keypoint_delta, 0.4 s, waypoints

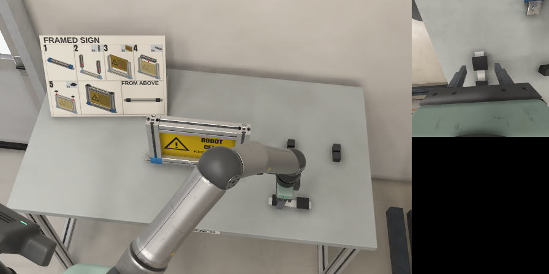R 273 1422 683, 0 100 1, 10 -1 99, 66. Camera 1475, 2 84 54, 100 -2 0

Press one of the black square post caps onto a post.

R500507499501501520498501480
